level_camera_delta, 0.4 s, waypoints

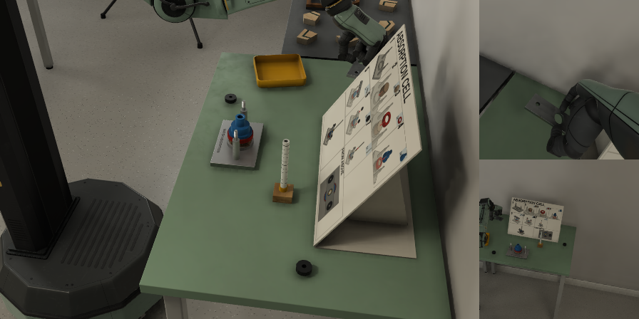R 301 773 1248, 1 100 0, 90 -1 -43, 20, tips 22 29 130, 23 82 130, 8 54 76, -14 51 67. Camera 851, -1 66 76, 100 1 0

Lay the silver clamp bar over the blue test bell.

R451445489501496501485t502522491i503479490m500499501r500500500
